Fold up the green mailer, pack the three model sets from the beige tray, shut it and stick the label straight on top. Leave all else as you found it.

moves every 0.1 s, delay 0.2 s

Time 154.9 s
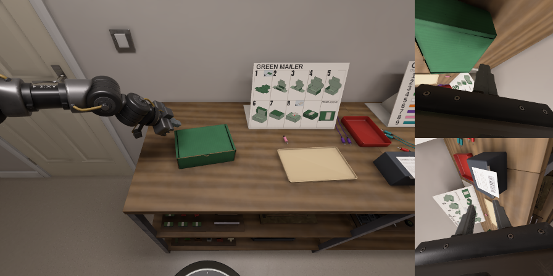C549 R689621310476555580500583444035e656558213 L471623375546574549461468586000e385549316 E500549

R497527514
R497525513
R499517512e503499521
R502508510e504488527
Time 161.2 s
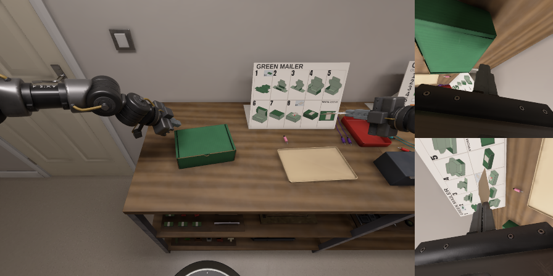C549 R616601367470554579504583444000e657557253 L471623375546574549461468586000e385549316 E500549

R443500509500498500500e487504537
R444500509
R443501508500499500500
R443501508500499500500
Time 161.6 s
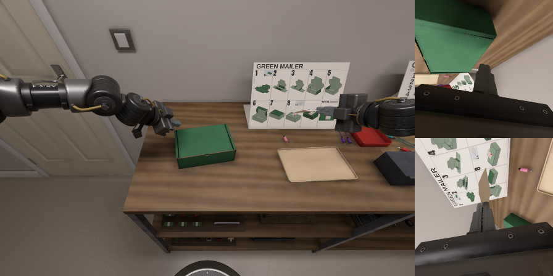C549 R593601371469554578505583444000e653559267 L471623375546574549461468586000e385549316 E500549

R443500508500498500500
R443501506
R444501503500499500500e470502541
R445501498500499500500e469499539
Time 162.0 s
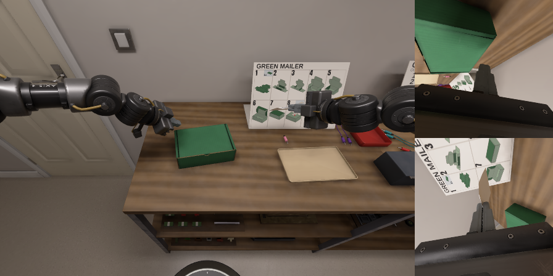C549 R569601375467554577506583444000e644563284 L471622375546574549461468586000e385549316 E500549

R445500493
R445501489500498500500
R445501488
R444501486
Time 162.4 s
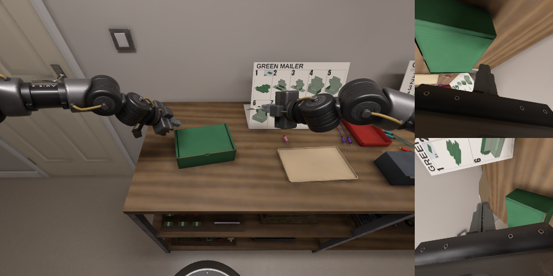C549 R546601374466554577507583444000e631563301 L471622375546574549461468586000e385549316 E500549

R444500486500499500500e449490536
R445500486500498499500
R445500486
R446503487500499500500
